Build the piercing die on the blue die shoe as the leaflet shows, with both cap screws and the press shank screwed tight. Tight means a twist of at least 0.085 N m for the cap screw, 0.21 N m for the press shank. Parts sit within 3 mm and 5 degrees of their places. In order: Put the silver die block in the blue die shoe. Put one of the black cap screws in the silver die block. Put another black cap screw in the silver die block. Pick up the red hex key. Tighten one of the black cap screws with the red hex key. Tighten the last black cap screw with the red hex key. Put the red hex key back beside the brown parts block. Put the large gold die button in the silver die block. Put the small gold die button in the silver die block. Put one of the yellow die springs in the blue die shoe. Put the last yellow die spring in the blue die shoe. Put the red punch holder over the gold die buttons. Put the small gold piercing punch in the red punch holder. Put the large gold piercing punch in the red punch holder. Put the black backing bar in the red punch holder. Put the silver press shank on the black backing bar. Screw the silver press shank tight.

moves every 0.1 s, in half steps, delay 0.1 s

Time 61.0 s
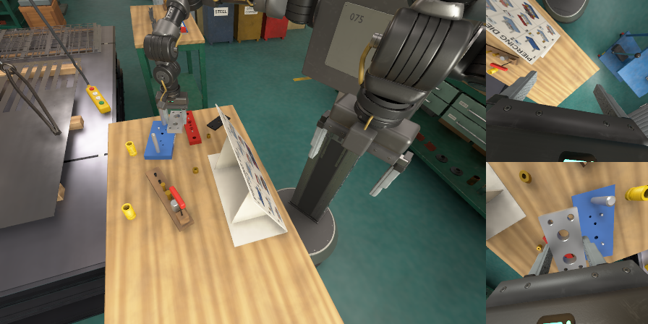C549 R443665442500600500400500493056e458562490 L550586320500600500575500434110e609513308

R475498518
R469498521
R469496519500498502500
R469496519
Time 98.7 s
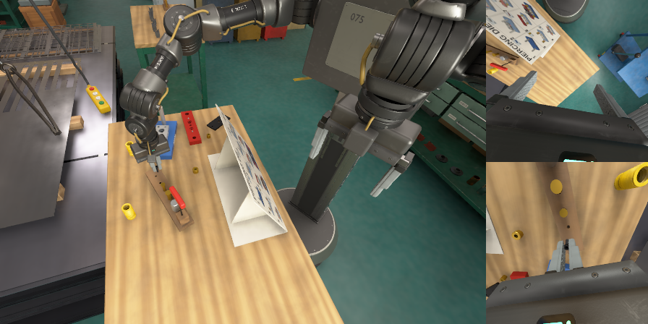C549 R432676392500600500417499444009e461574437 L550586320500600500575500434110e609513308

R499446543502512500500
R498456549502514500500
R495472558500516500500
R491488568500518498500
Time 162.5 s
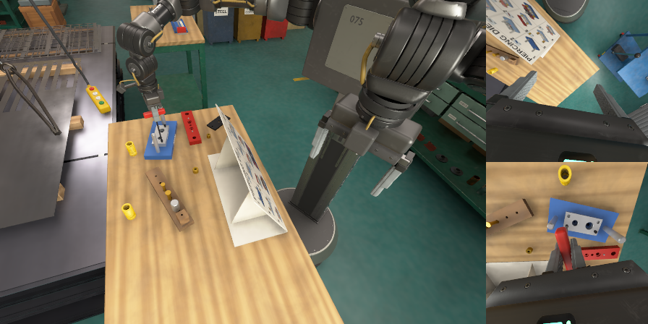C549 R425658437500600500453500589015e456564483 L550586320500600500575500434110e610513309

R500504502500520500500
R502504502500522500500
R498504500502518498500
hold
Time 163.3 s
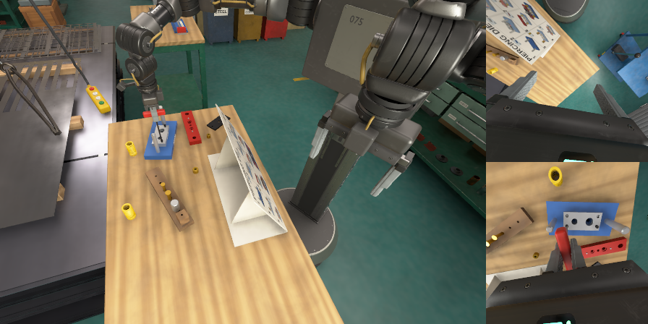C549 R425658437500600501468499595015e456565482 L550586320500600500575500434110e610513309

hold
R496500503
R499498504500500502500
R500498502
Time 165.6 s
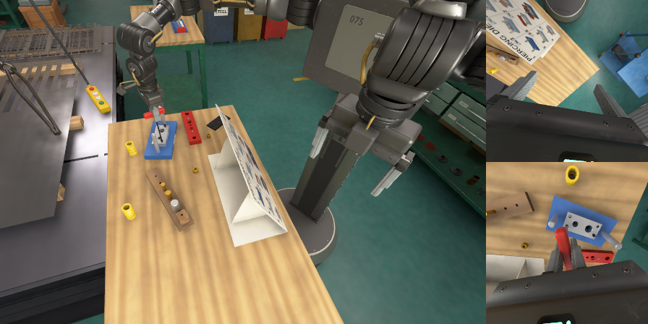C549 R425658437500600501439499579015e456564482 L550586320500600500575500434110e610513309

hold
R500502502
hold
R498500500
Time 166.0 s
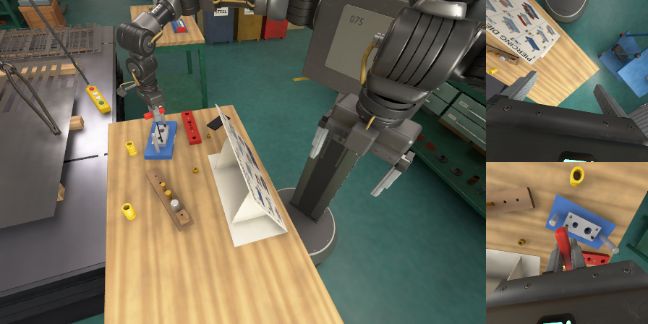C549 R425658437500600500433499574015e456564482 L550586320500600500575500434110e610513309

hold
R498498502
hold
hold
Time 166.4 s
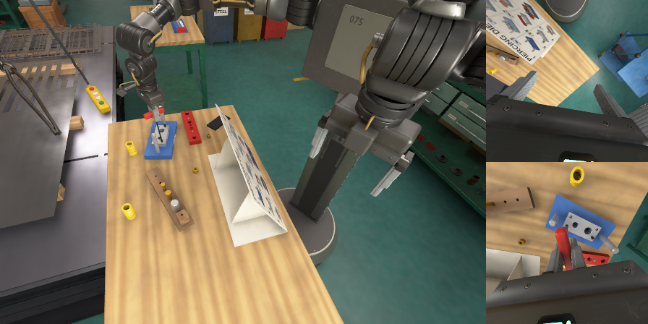C549 R425658437500600500433500574015e456564482 L550586320500600500575500434110e610513309

hold
R500500500
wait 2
R500502500
R500504500
hold
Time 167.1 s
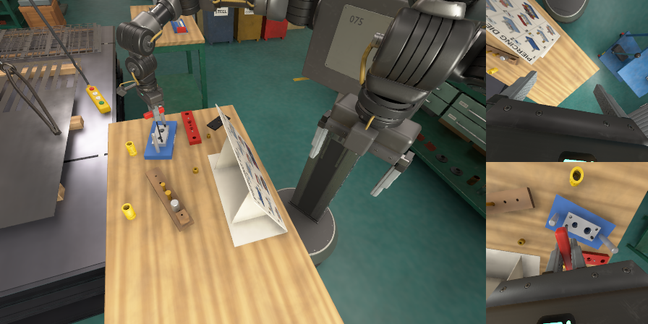C549 R425658437500600500433500574015e456564483 L550586320500600500575500434110e610513309

R502504502500502502500
R500502500502510502500
R498504500502518500500
R498504500502522500500
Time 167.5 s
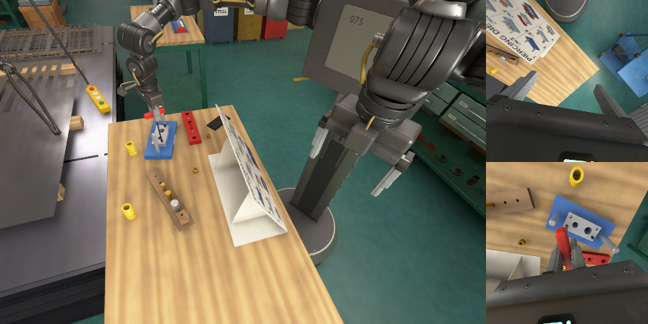C549 R425658437499600500434499576015e456564483 L550586320500600500575500434110e610513309

R500504502500522500500
R500504502500520500500
R500504500500520500500
R500504502500520500500
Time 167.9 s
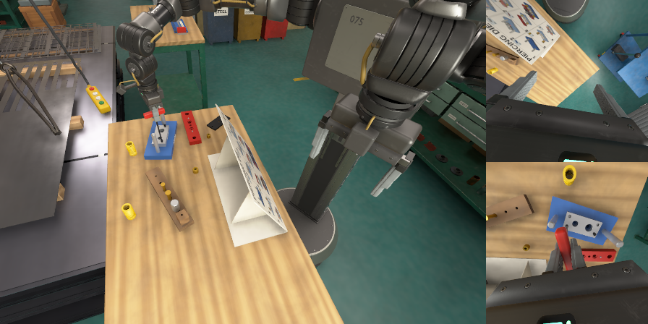C549 R425658437500600500446500584015e456565483 L550586320500600500575500434110e610513309

R500504502500522500500
R500504502500522500500
R500504500502522500500
R500504500502520500500
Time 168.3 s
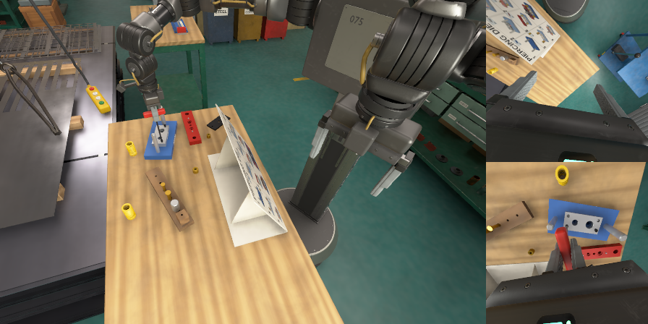C549 R425658437500600500458500591015e456565483 L550586320500600500575500434110e610513309

R500504500502518500500
R500504500
R500502502500504500500
hold
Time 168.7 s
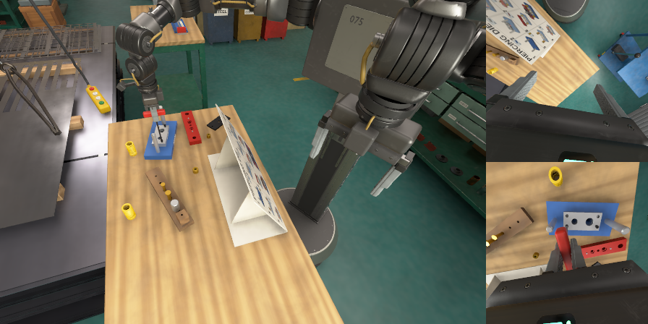C549 R425658437500600501469499595015e456565482 L550586320500600500575500434110e610513309

R500500502
R500498500
hold
R500498502
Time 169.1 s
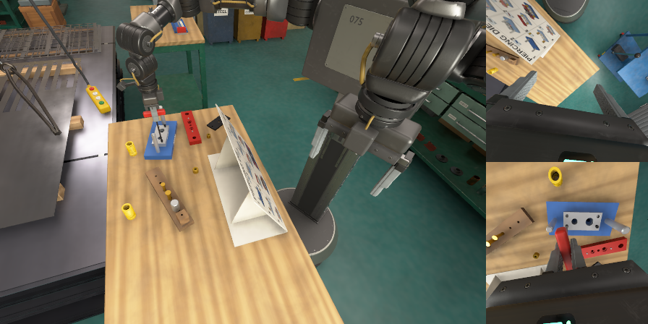C549 R425658437500600500469499595015e456565483 L550586320500600500575500434110e610513309

hold
hold
R502498500
hold
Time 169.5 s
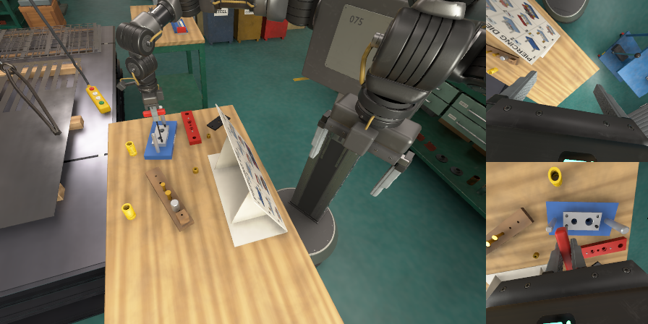C549 R425658437500600501469499595015e456565483 L550586320500600500575500434110e610513309

R502500500
R500502500
R500504500
R500506502
R500506502500496500500
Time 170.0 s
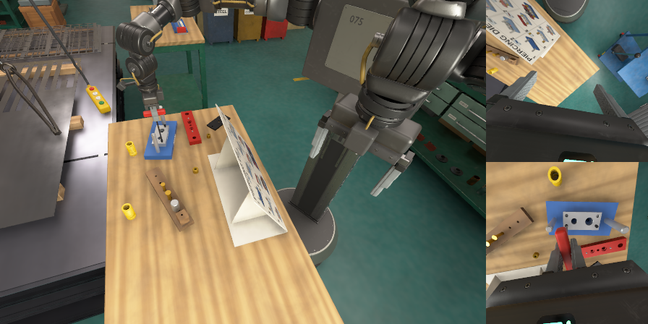C549 R425658437500600501469499595015e456565483 L550586320500600500575500434110e610513309

R500504502500490500500
R500504502500482500500
R500506502500480500500
R500506502500478500500
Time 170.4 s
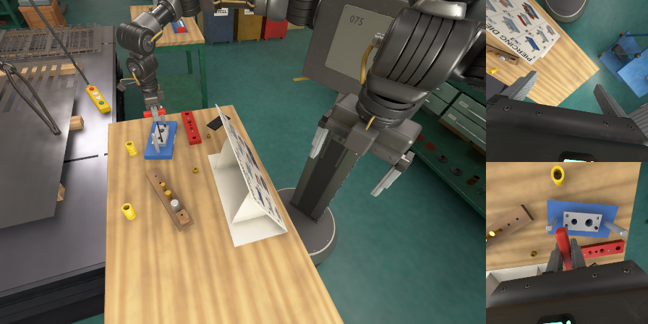C549 R425658437499600501461499592015e456565483 L550586320500600500575500434110e610513309

R500504502500478500500
R498504498502478498500
R498504498502480498500
R500506500500480500500
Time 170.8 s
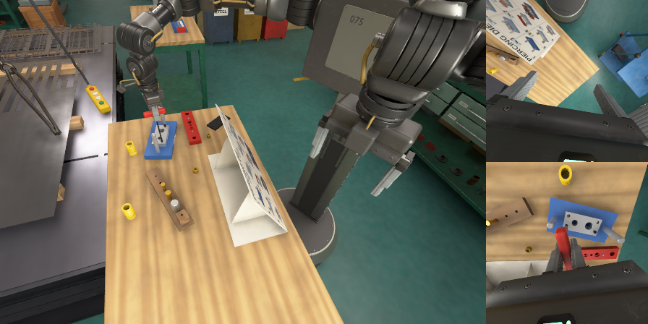C549 R425658437500600501449499586015e456565483 L550586321500600500575500434110e610513309

R500506502498478500500
R500504500500478500500
R500504502500478500500
R500502502500482500500
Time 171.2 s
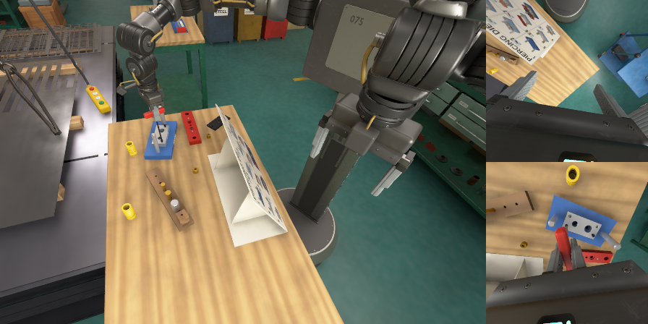C549 R425658437499600501438499578015e456565483 L550585321500600500575500434110e610513309

R500500502
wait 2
R500498500
R502498500
hold
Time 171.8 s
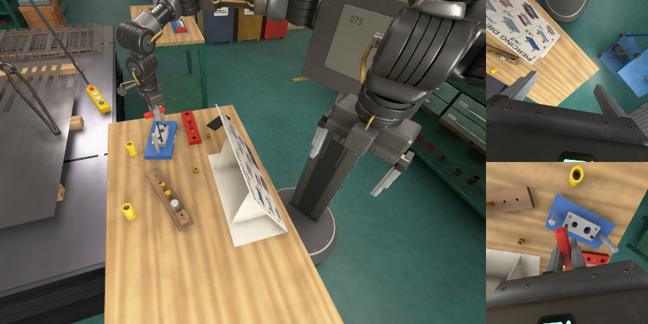C549 R425658437499600501433499574015e456564483 L550586320500600500575500434110e610513309

R502498498
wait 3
R500500500
hold
R500502500
R502504500
R502506500
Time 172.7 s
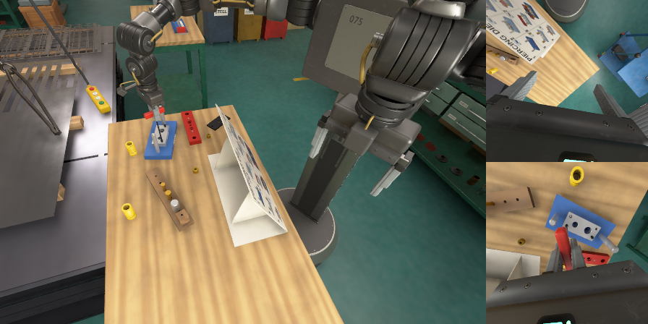C549 R425658437499600501433499574015e456564483 L550586320500600500575500434110e610513309

R502506500500502500500
R502506500500510500500
R500504500500518498500
R500504500500520498500
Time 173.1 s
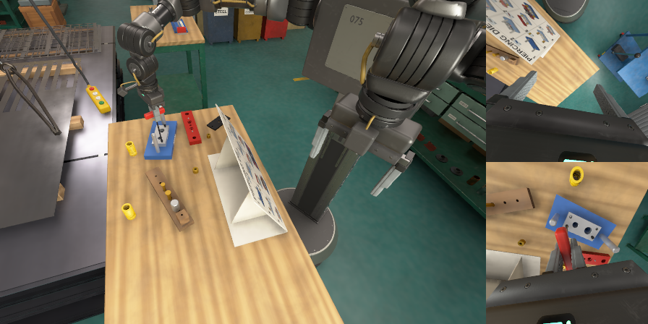C549 R425658437499600501435499576015e456565483 L550586320500600500575500434110e610513309

R500506500500520498500
R502506500500520500500
R502506500500522500500
R498504502500522498500
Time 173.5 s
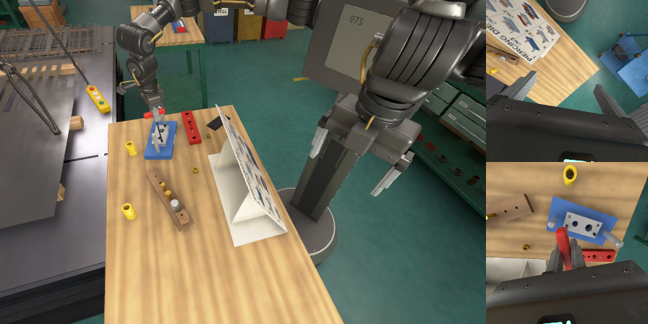C549 R425658437499600501445499584015e456565483 L550586320500600500575500434110e610513309

R500504502500522498500
R500504502500522498500
R502506502500520500500
R502506502500522500500
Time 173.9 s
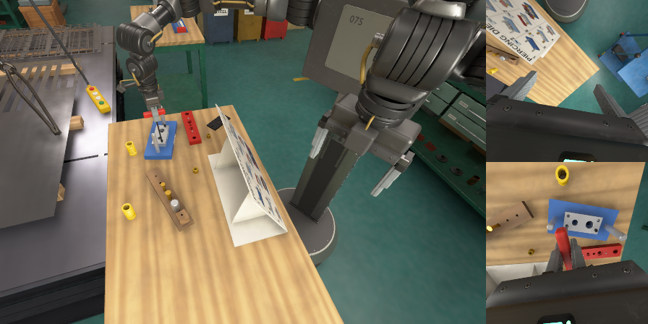C549 R425658437499600501458499591015e456566483 L550586320500600500575500434110e610513309

R502504502500518500500
hold
R500502500
hold
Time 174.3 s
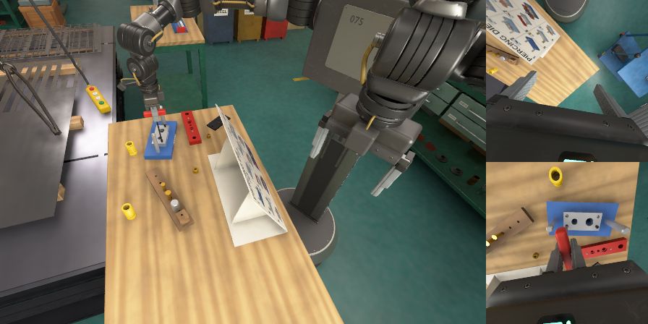C549 R425658437499600500468499595015e456566484 L550586320500600500575500434110e610513309

R500500500
hold
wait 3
R502498502
hold
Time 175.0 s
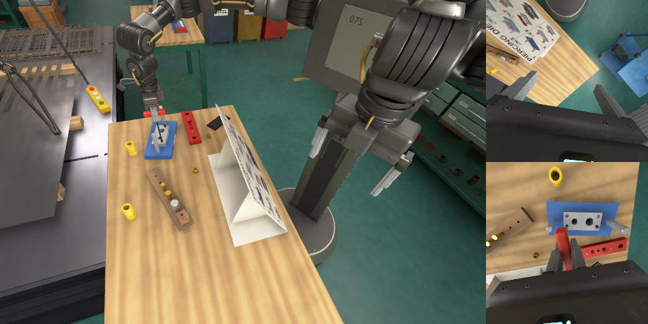C549 R425658437499600500468499595015e456566483 L550586320500600500575500434110e610513309

hold
R500500500
R500502500
R500504500
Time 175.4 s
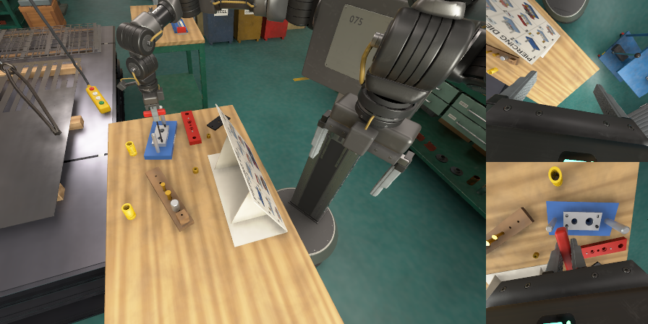C549 R425658437499600500468499595015e456566484 L550586320500600500575500434110e610513309

R502506500
R498506498502498498500
R498506498502490498500
R498504500500482498500
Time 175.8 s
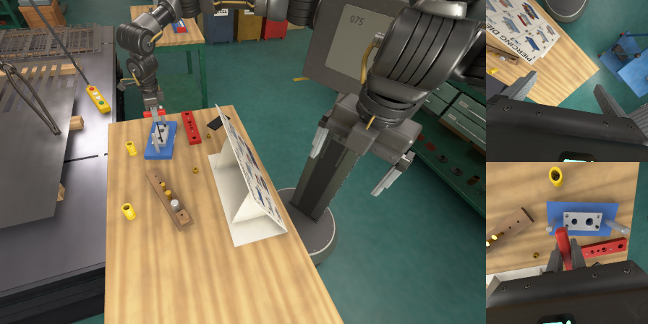C549 R425658437500600501467499595015e456566483 L550585321500600500575500434110e610513309

R502504500500478500500
R502504500500480500500
R500506500500480500500
R502504500500480500500
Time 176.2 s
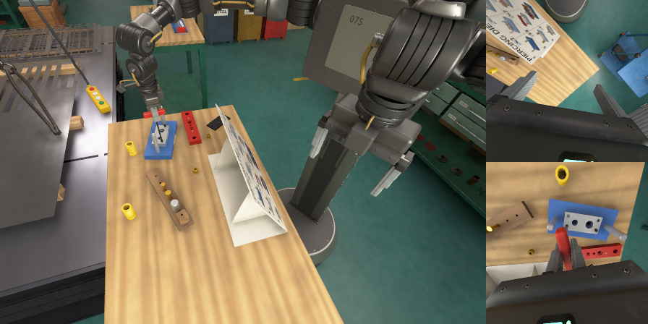C549 R425658437499600501455499589015e456566482 L550586320500600500575500434110e610513309

R500504500500478500500
R498504500500478498500
R498504500500478498500
R500504500500478500500
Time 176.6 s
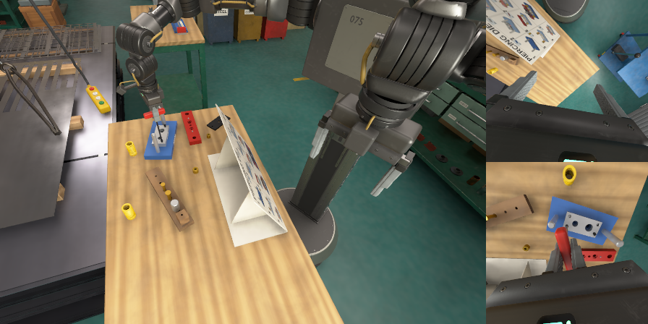C549 R425658437500600501443499582015e456566483 L550586320500600500575500434110e610513309

R500504500500478500500
R500504500500482500500
hold
R500502500
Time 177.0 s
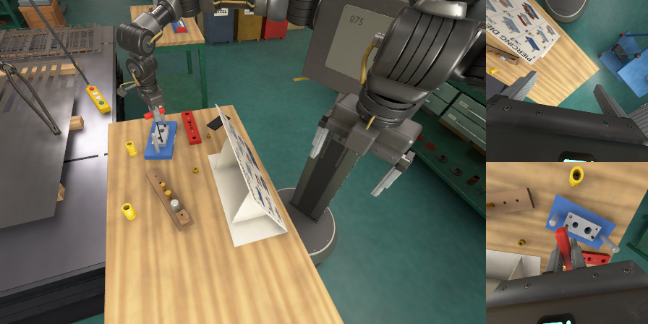C549 R425658437499600501433499574015e456565483 L550586320500600500575500434110e610513309

hold
R500500500
R498498498
hold
R495498497
hold
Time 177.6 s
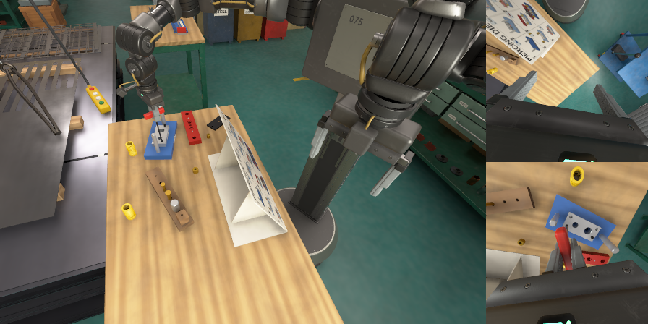C549 R425658437500600501433499574015e456565482 L550586320500600500575500434110e610513309

hold
hold
R500498500
R500500500
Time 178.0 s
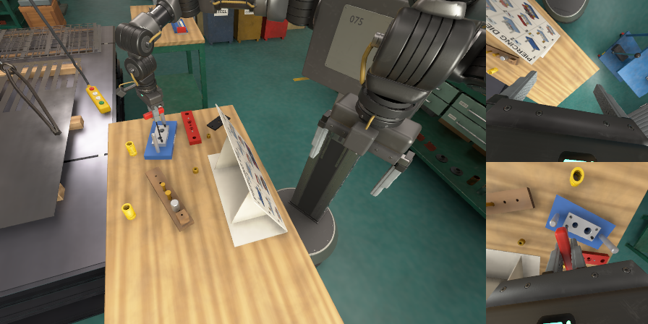C549 R425658437500600502433499574015e456565482 L550586320500600500575500434110e610513309

R500502502498500500500
R500504502
R500506502
R502504500500504500500
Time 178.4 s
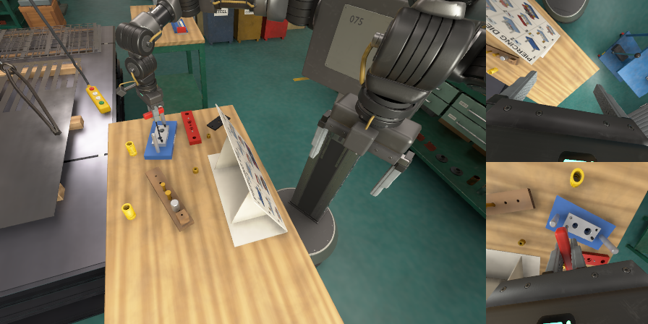C549 R424658437499600501433499574015e456565483 L550586320500600500575500434110e610513309

R502504500500510500500
R498506500500516498500
R498506500500520498500
R502504500500522500500
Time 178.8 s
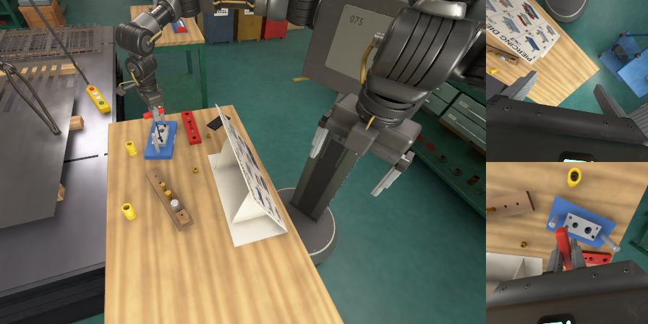C549 R424658437500600501438499579015e456565482 L550586320500600500575500434110e610513309

R500504500500522500500
R502504500500522500500
R500504500500522498500
R502506500500522500500
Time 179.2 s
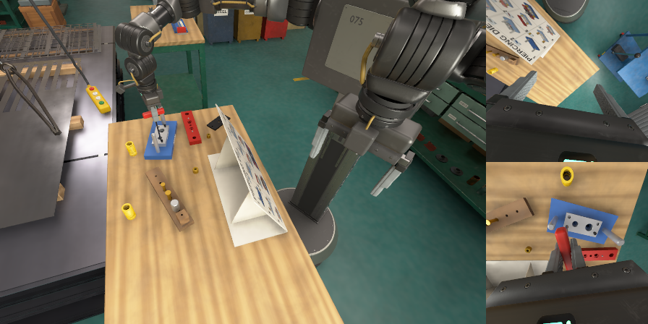C549 R424658437499600501450499587015e456566482 L550586320500600500575500434110e610513309

R500506500500522498500
R502504500500520500500
R500504500500520498500
R500502500500518498500
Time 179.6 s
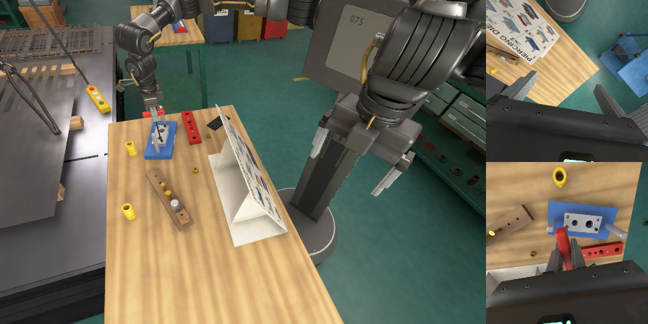C549 R424658437499600501462498593015e456567482 L550586320500600500575500434110e610513309

R498500500
R500498500
hold
hold
hold
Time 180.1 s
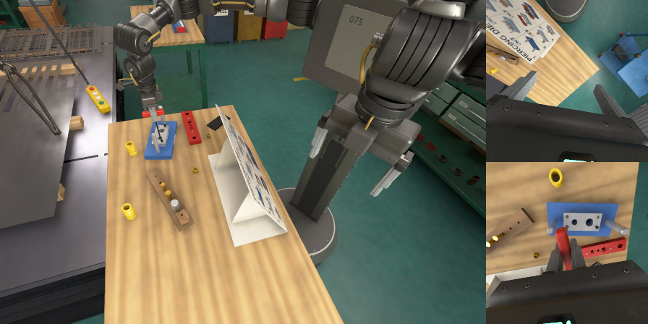C549 R424657437500600501468499595015e456567482 L550586320500600500575500434110e610513309

R500498502
hold
R498500502
hold
R500500500
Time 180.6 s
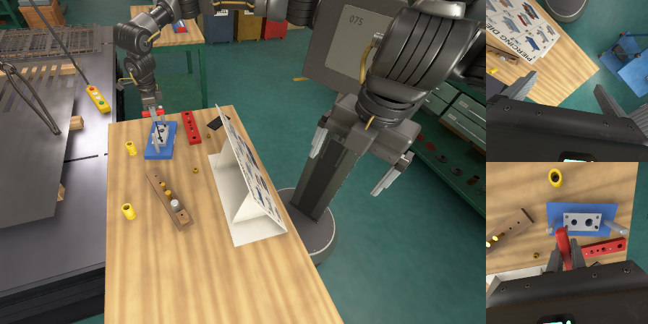C549 R424657437500600501468499595015e456567482 L550586320500600500575500434110e610513309

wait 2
R502502500
R500504500
R500506500
R500506500500496500500
R500506500500490500500
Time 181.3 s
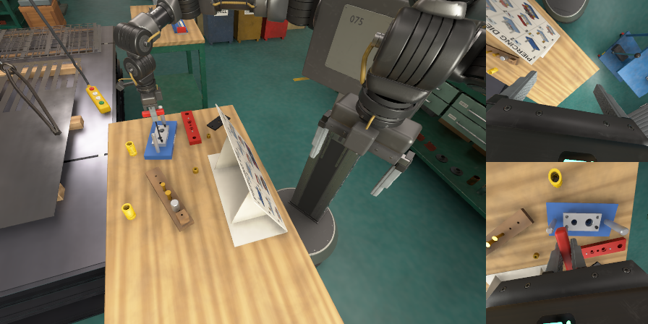C549 R424658437500600501468499595015e456567482 L550586320500600500575500434110e610513309

R500504502498484500500
R500506502498480500500
R500506500500478500500
R500504502500478500500
